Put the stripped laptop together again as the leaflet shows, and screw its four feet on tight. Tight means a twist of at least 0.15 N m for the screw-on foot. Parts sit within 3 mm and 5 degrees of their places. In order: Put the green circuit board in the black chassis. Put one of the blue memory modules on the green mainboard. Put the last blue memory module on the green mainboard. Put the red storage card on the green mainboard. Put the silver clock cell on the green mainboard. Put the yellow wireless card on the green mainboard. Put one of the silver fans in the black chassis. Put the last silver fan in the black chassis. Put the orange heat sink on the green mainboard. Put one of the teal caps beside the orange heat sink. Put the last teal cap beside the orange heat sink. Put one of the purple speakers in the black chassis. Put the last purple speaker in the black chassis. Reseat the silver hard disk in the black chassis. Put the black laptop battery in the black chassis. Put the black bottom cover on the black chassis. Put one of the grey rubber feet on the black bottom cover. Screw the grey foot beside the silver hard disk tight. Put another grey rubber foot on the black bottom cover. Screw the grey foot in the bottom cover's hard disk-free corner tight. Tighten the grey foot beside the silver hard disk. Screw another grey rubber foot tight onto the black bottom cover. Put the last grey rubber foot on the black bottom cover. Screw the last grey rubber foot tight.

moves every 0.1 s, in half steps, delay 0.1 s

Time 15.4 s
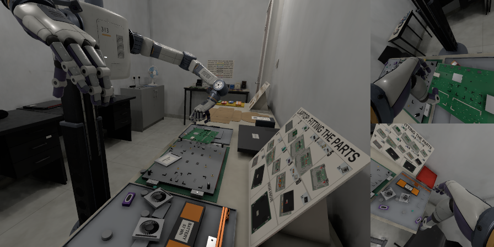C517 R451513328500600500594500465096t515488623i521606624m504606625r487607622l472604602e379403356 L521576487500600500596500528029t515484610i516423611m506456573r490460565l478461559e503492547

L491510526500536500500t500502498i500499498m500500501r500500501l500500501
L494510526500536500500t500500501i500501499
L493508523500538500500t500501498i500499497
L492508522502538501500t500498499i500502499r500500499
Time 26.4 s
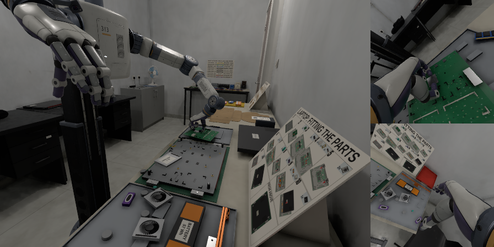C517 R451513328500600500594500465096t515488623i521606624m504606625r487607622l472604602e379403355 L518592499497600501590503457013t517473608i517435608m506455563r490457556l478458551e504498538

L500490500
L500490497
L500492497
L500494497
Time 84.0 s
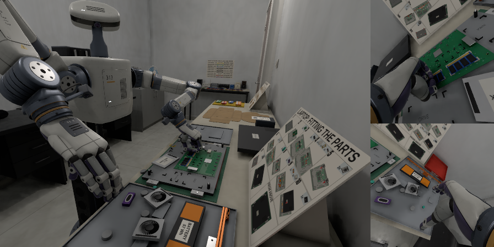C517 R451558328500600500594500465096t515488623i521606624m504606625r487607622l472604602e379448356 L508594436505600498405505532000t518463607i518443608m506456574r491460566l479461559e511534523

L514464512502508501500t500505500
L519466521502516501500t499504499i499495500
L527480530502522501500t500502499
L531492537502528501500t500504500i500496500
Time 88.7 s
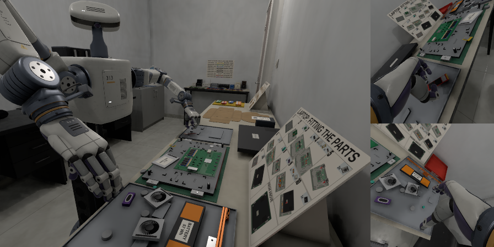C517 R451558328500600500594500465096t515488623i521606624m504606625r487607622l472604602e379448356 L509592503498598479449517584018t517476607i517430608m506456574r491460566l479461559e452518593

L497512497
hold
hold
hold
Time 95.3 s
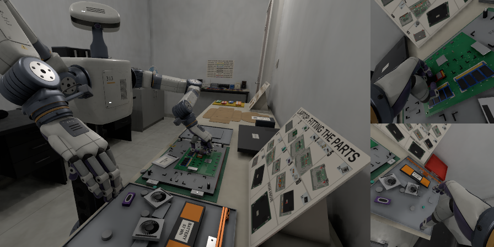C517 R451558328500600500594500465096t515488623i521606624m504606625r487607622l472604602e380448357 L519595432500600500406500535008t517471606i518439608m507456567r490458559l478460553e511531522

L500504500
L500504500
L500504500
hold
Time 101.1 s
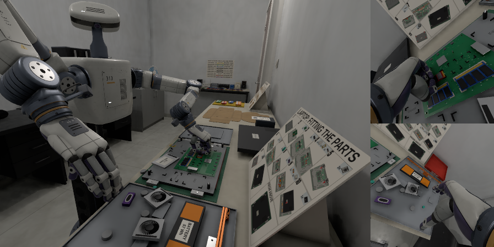C517 R451558328500600500594500465096t515488623i521606624m504606625r487607622l472604602e380448357 L519595432505600498406505535000t518462606i519444607m506457575r490460566l478461560e511533522

L500502500t499501502
hold
hold
hold
hold
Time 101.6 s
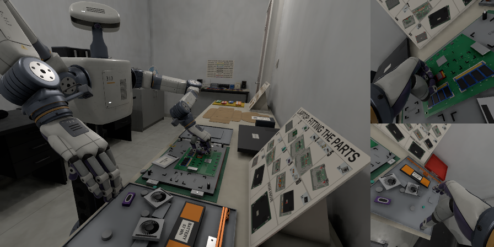C517 R451558328500600500594500465096t515488623i521606624m504606625r487607622l472604602e380448357 L519595432505600498406505535000t517462606i518444608m506457575r490460566l478461560e511533522

L502500501t500503501i499499501
L502486501t500504501i499498501
L505468504t500507502i499494501
L511458515500502500500t500504500i499496500
L518464525t500504499i499496499
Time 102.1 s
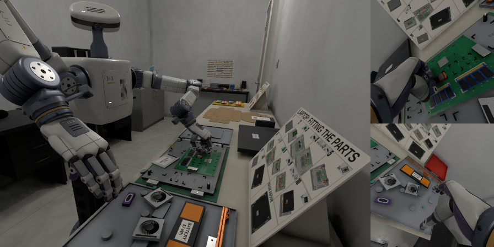C517 R451558328500600500594500465096t515488623i521606624m504606625r487607622l472604602e380448357 L519591433505600498406505535003t517467608i518440609m506457575r490460566l478461560e511530524

L526478540502504501500i500498499
L534492553502506501500t500504500i500496499e488480561
L537496558500506503500t500503500
L537496558500504503500t500505501i499495500
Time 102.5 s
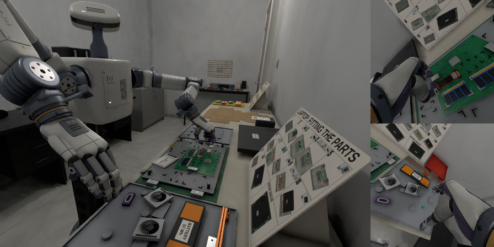C517 R451558328500600500594500465096t515488623i521606624m504606625r487607622l472604602e379448356 L525587442504600499408504538009t517470607i518436608m506457575r490460566l478461560e509526536

L536500557502504501500t500503500
L536506554502506501500
L527522539
L517536523
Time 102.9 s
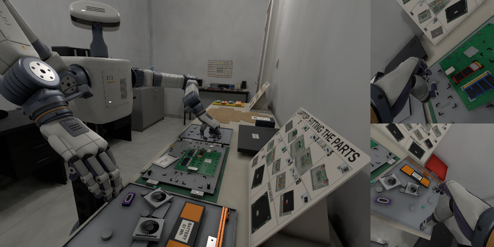C517 R451558328500600500594500465096t515488623i521606624m504606625r487607622l472604602e379448356 L533587453503600500409503541015t517474607i517432608m506457575r490460566l478461560e505525547

L509536511
L506528505
L503514503
hold
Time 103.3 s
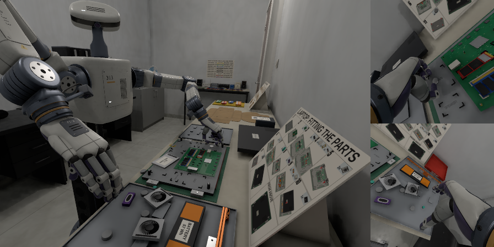C517 R451558328500600500594500465096t515488623i521606624m504606625r487607622l472604602e379448356 L535594456502600500409502541015t517474607i517432608m506457575r490460566l478461560e504528548

hold
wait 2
L498502499
L498506499e503496497
L500508500499500502500
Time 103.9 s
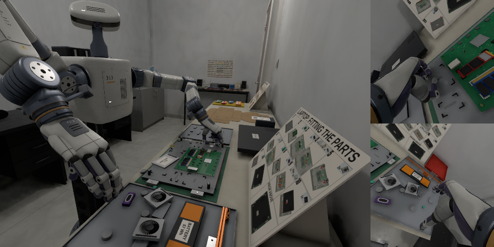C517 R451558328500600500594500465096t515488623i521606624m504606625r487607622l472604602e379448356 L534595456503600500409502541015t517474607i517432608m506457575r490460566l478461560e504528548

L501508498
L500506500
L498506499
hold
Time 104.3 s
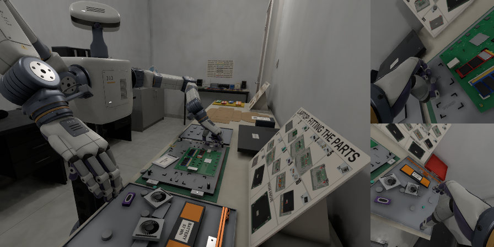C517 R451558328500600500594500465096t515488623i521606624m504606625r487607622l472604602e379448356 L534596456502600499409502541015t517474607i517432608m506457575r490460566l478461560e504528548

L498506499
L500506500
hold
L500500500
hold
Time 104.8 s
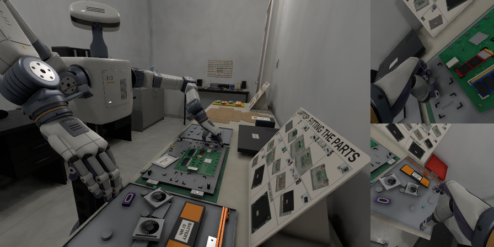C517 R451558328500600500594500465096t515488623i521606624m504606625r487607622l472604602e379448356 L534597455502600499409502541015t517474607i517432608m506457575r490460566l478461560e504529547

Lt500501500
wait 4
L502502501
hold
L500504500
L500504500
Lt500499500
hold
hold
Lt500495500i500505500
hold
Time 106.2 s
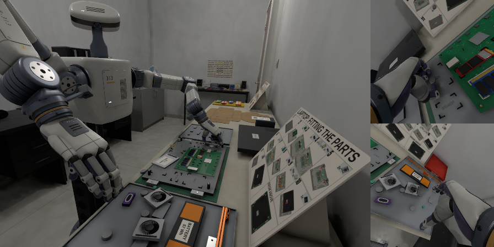C517 R451558328500600500594500465096t515488623i521606624m504606625r487607622l472604602e379448356 L534597456502600499409502541014t517473606i517433608m506457575r490460566l478461560e504529547

hold
Li500505500
hold
Lt500498500i500505500
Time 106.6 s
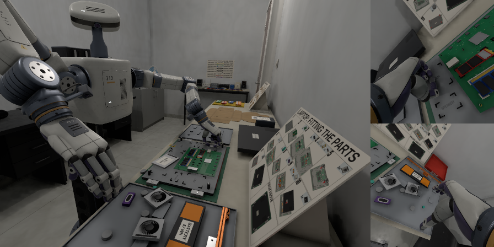C517 R451558328500600500594500465096t515488623i521606624m504606625r487607622l472604602e379448356 L534597456502600499409502541007t517470606i518439608m506457575r490460566l478461560e504529547

Li500502500
Lt500499499i500502499m500500499r500500499l500500499
Lt501497498i501503498m500500497r500500497l501500497
L500502500
Lt501497499i501505499m500500497r500500497l501500497
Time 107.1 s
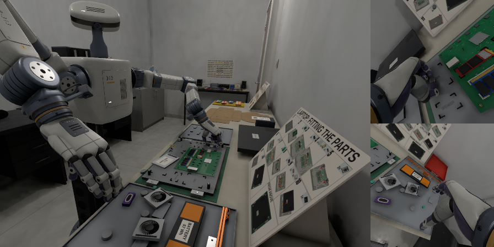C517 R451558328500600500594500465096t515488623i521606624m504606625r487607622l472604602e379448356 L534597456502600499409502541006t518469606i518439608m506457572r490460564l479461558e504529548

L500502500t500497499m500500497r500500497l500500498
hold
Lm500500497r500500497l500500498
hold
Li501505497m500500497r500499497l501499498
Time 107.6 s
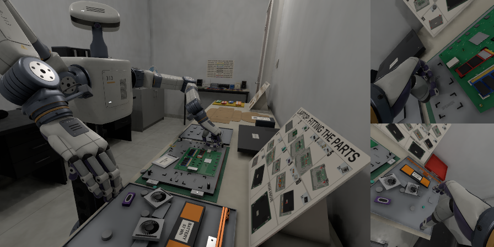C517 R451558328500600500594500465096t515488623i521606624m504606625r487607622l472604602e379448356 L534597456502600499409502541006t518469607i518439608m507457568r490460560l479461554e504529548

L500502500
L500496500
L500488500m500499498r500499499l500499499
L500480500
L498472496
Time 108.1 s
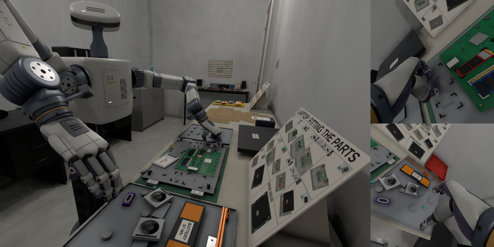C517 R451558328500600500594500465096t515488623i521606624m504606625r487607622l472604602e379448356 L534595456502600499409502541006t518469607i519439608m507456565r490459558l479459553e504528548

L492464485
L483462467500498500500
L469474440502496501500
L462486418502496501500e531500414
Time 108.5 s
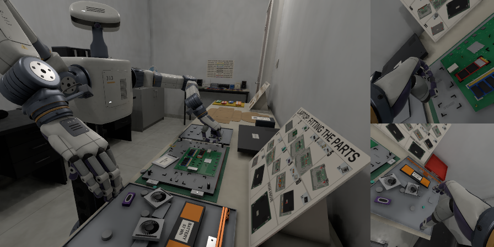C517 R451558328500600500594500465096t515488623i521606624m504606625r487607622l472604602e380448356 L532588451502600499408502540007t518469607i519439608m507456564r490458558l479459552e507526542

L455496407500494500500
L452500405501494498500
L451502406501494498500e516510391
L451502406500494500500
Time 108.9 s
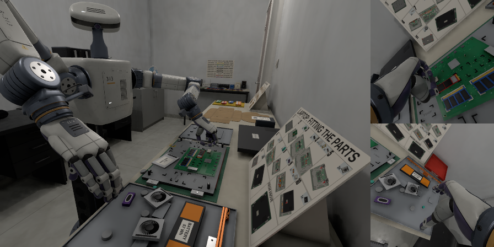C517 R451558328500600500594500465096t515488623i521606624m504606625r487607622l472604602e380448357 L522587431502600500407502537007t518469607i519439608m507456564r490458558l479459552e512528520

L453502407500494500500
L454508412500496500500e493514400
L460516424
L467524440
